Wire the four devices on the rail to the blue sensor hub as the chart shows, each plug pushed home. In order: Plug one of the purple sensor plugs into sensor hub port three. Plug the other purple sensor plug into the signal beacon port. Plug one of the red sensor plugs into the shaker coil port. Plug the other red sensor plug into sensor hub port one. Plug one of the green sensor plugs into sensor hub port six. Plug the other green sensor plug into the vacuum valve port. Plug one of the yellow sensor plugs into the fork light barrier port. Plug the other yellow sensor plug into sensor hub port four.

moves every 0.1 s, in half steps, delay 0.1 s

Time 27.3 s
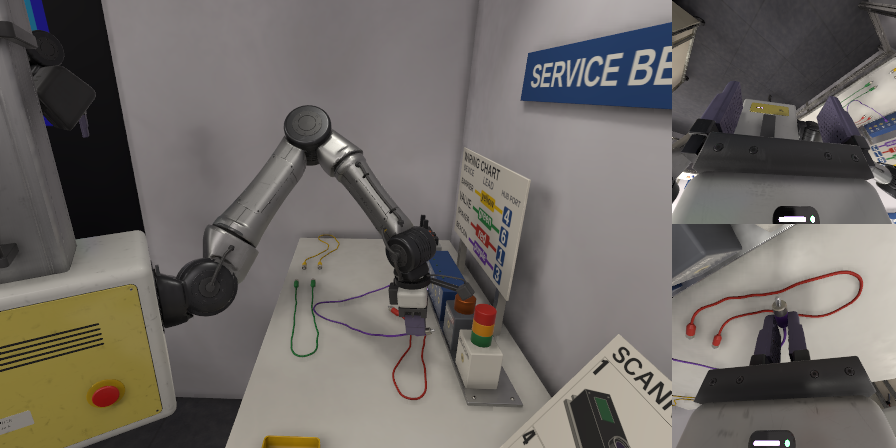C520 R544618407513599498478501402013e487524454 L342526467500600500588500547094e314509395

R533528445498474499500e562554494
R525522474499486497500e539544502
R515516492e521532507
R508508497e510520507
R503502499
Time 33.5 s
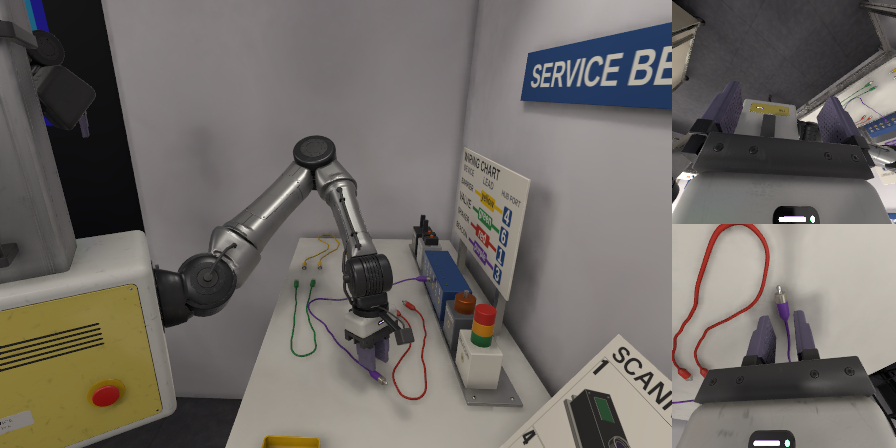C520 R520628397508599489423500436025e491541468 L342526467500600500588500547094e314509396

R500526500
R500514500
hold
hold
hold
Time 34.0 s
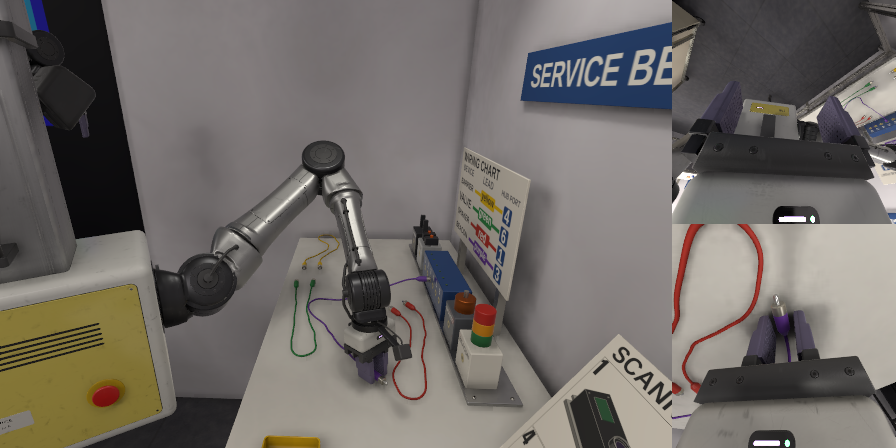C520 R520635397508599489423500436025e494544467 L342526467500600500588500547094e314509396

R502500501500500500475
hold
R500500500
hold
hold
hold
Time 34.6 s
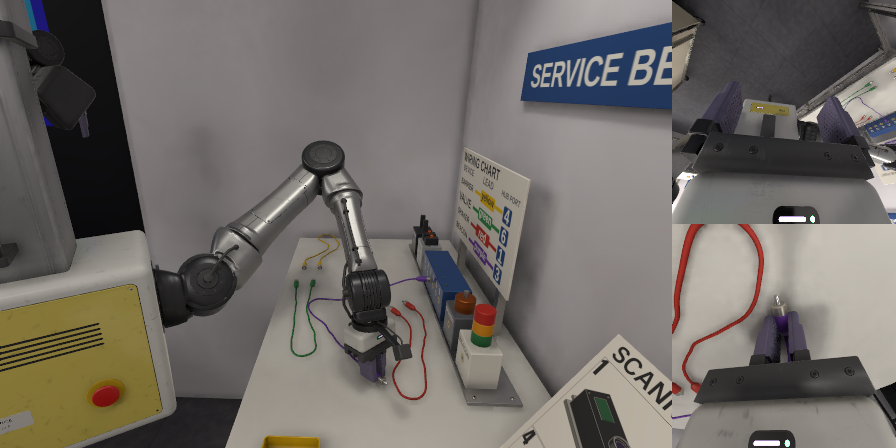C520 R520635397508599489423500436013e494544467 L342526467500600500588500547094e314509395

R500488500
R500470500
R506442501500494500500
R518414500500486500500
R535418498500470500500
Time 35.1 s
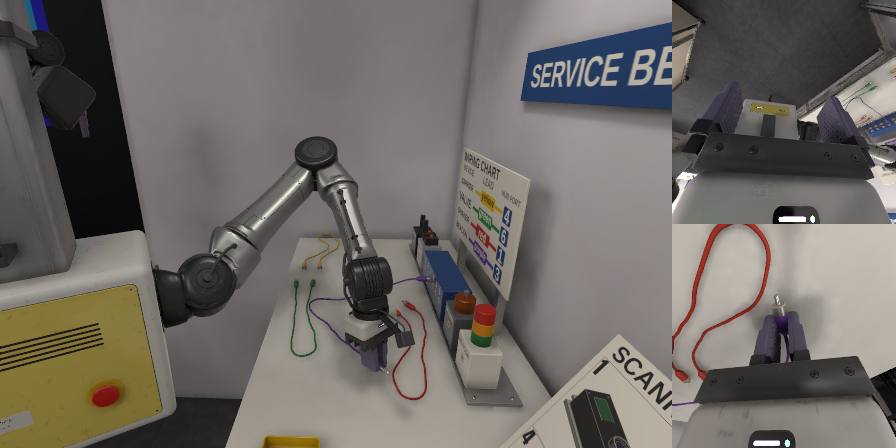C520 R521626397509599490425500434013e490541468 L342526467500600500588500547094e314509396

R556450497500452500500
R569478498500442500500
R573494498500438500500e530486464
R573506498501436498500e537490459
R571518499501438498500
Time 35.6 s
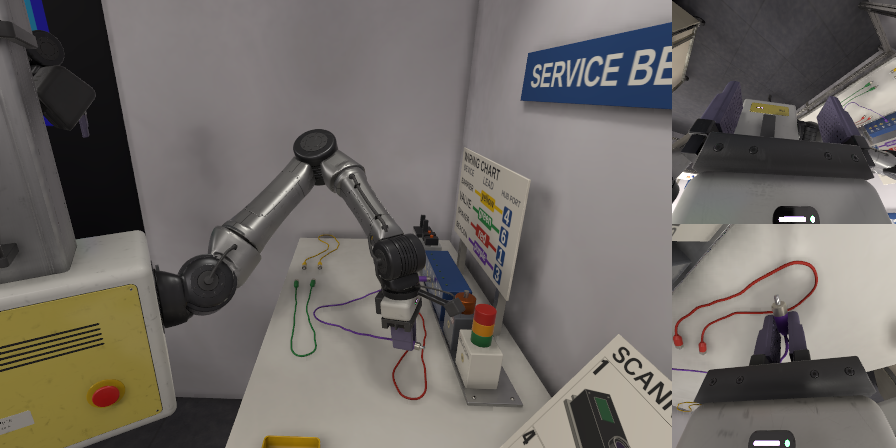C520 R537616397512599495463500407013e491537464 L342526467500600500588500547094e314509395

R562528498500450500500
R550536499500468500500
R534532500501484498500e532534494
R521520499e520534506
R510508498e510522507
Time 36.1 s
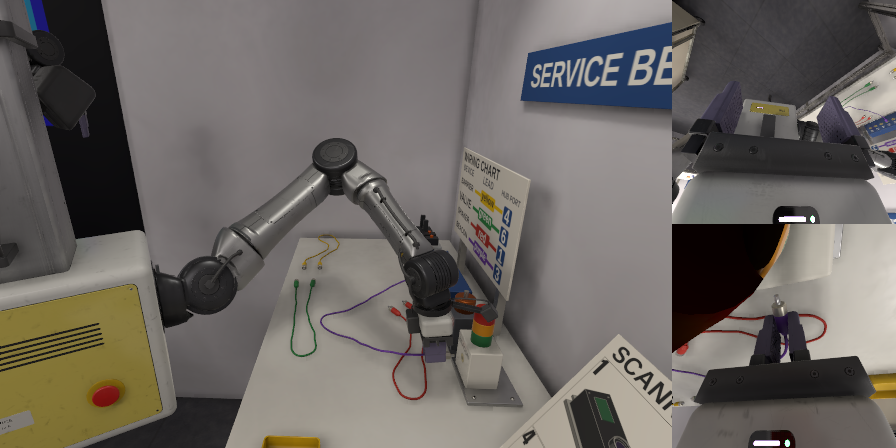C520 R550623397513599500495500400013e502541457 L342526467500600500588500547094e314509395

R503502499500500500500
hold
hold
R506500501
R513500500
R519500499
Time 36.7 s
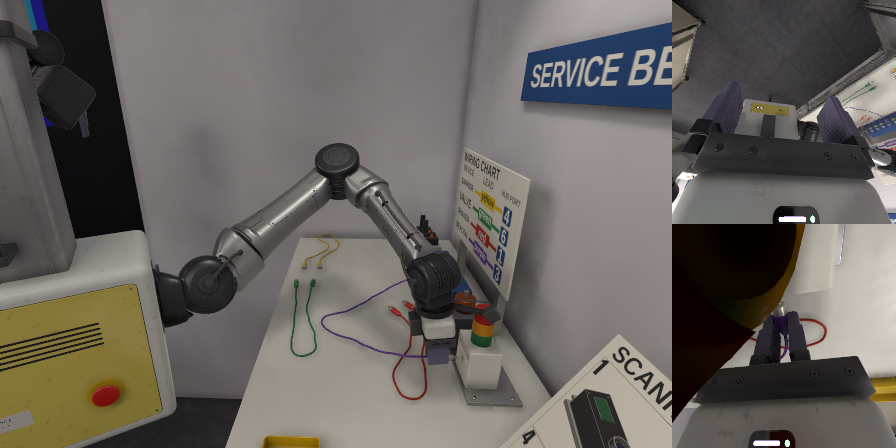C520 R551624397513599500496500400013e503544458 L342526467500600500588500547094e314509395

R519498499
R518496500
R520496501
R524496501
R527496500
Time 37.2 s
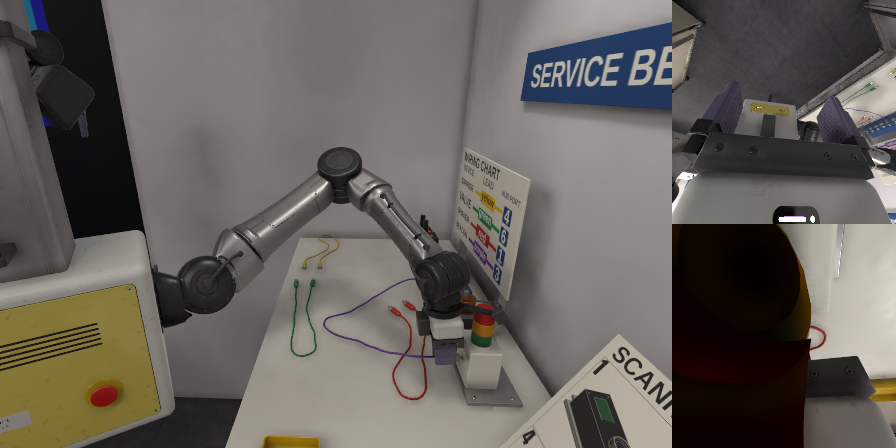C520 R555624396512599500495500400013e505546457 L341526467500600500588500547094e314509395

hold
hold
R511498501
R504498502
hold
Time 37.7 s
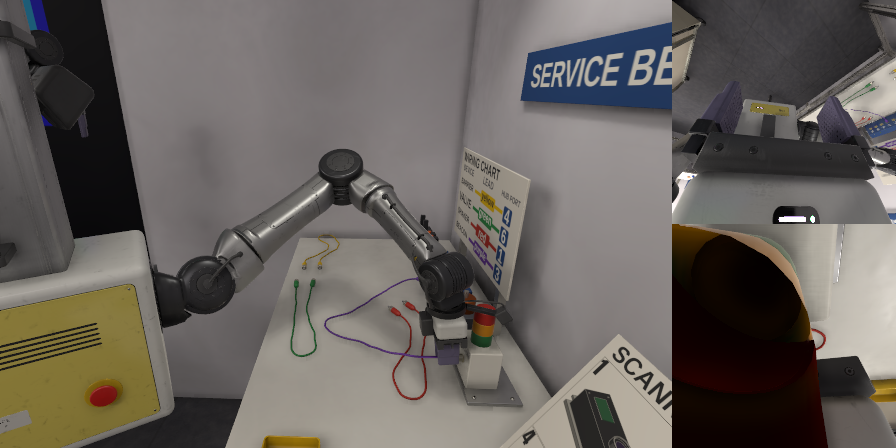C520 R556624396512599500495500400013e506547457 L341526467500600500588500547094e314509395

hold
hold
R502498501500500500512
hold
hold
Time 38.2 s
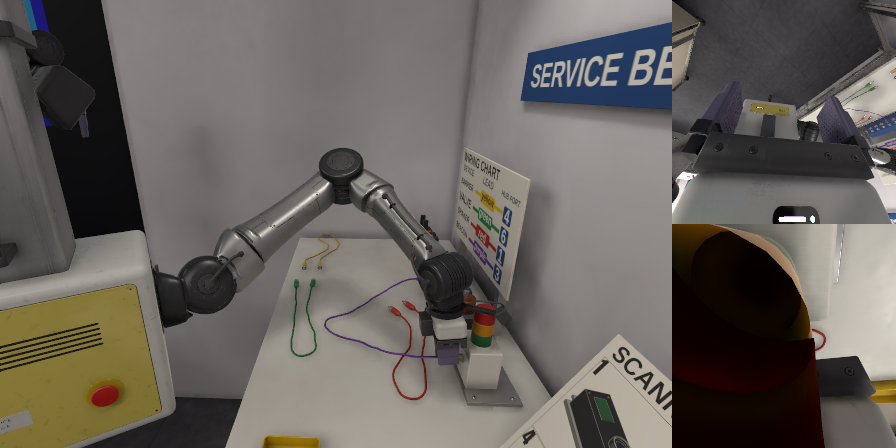C520 R556624396513599500495500400013e505546457 L342526467500600500588500547094e314509395

hold
hold
hold
hold
hold
hold
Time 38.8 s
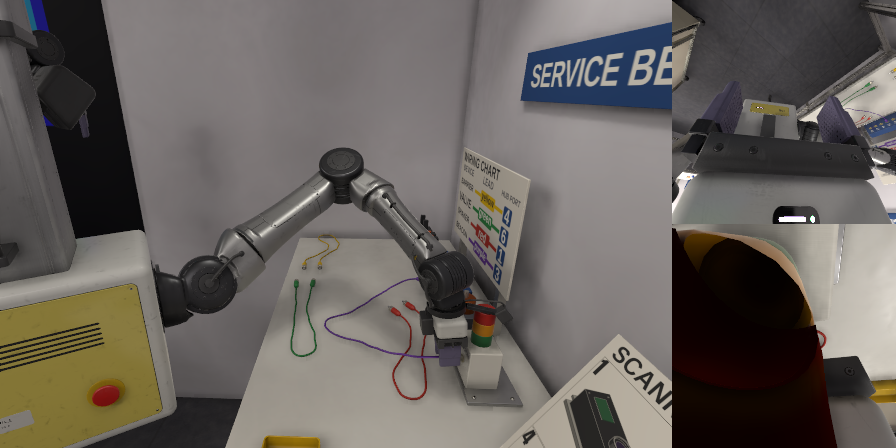C520 R556624397513599500495500400025e505546457 L342526467500600500588500547094e314509395

hold
R497492501
R495474502
R493464510498490499500
R489468526498472499500
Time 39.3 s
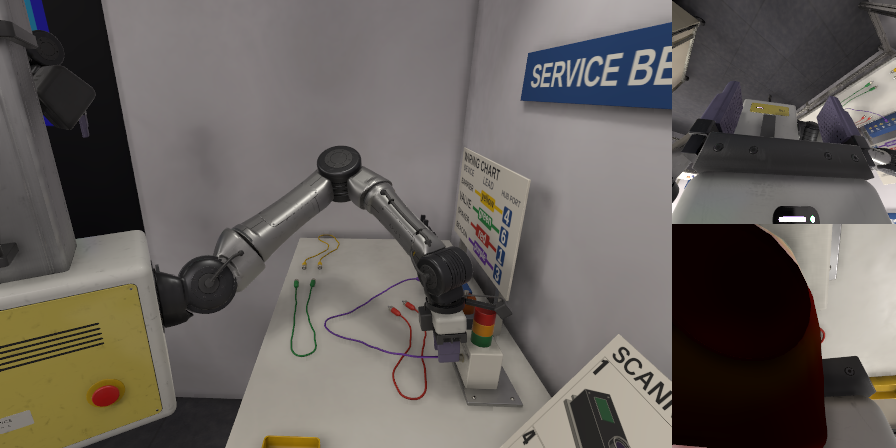C520 R555620397513599499496500400025e504545458 L342526467500600500588500547094e314509395

R489478542498458499500
R493488553496448500500
R498494555496442500500
R500496556496442498500
R503498556497442496500e471472503
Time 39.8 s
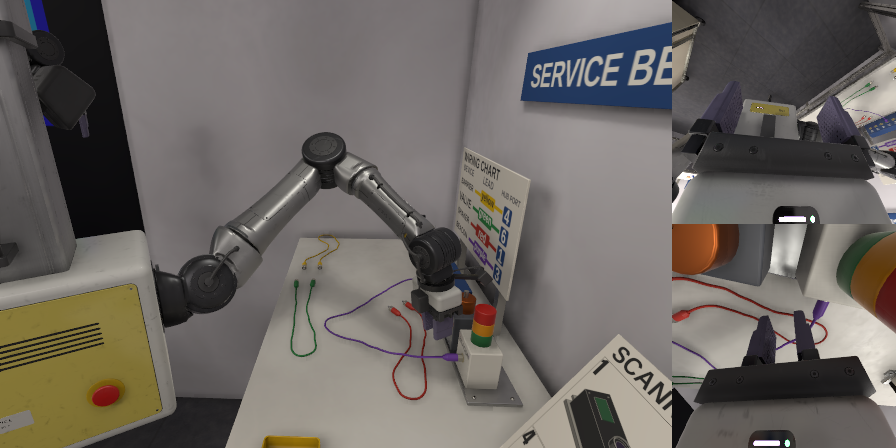C520 R554616409513599502539497408025e496538461 L342526467500600500588500547094e314509395

R502500557496442498500e472472501
R500500556496442498500
R500500556497442496500
R500500556498442495500
R500500556498444495500
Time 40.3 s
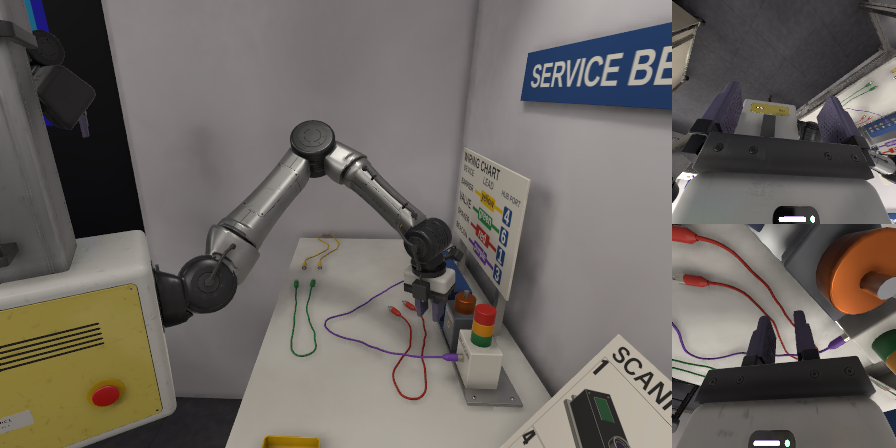C520 R554616424514599506581492441025e489532462 L342526467500600500588500547094e314509395

R497500557499444497500
R497498557499442497500
R497500557500442496500
R497500557501442494500e490478486
R495504556500442496500e490490497
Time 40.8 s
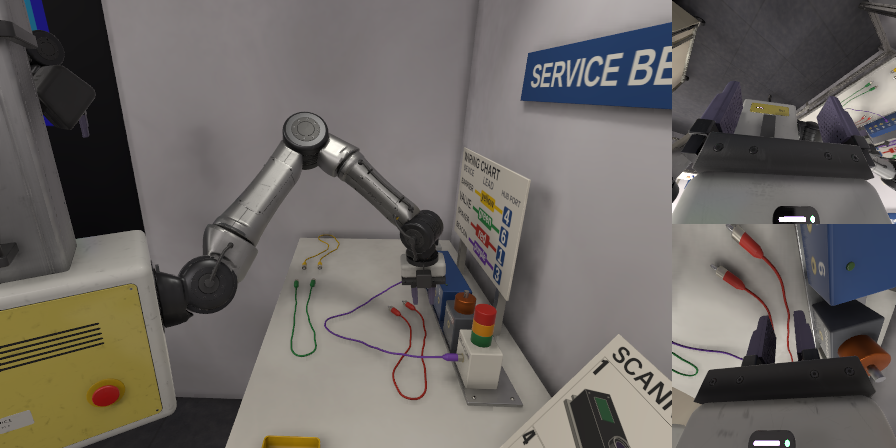C520 R553616439513598513599488491025e484527461 L342526467500600500588500547094e314509395

R495506556500442496500e490504511
R495510556502444496500e496504507
R495514554503446495500
R496516543502456496500
R498516530501468498500
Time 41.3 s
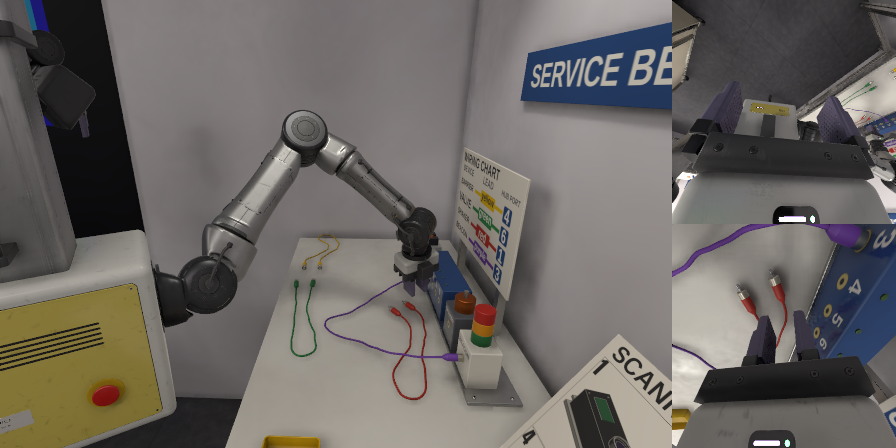C520 R552619454509598519590484541025e483526461 L342526467500600500588500547094e314509395

R500514518501482498500
R500512509503492499500
R498510504502496501500
hold
hold
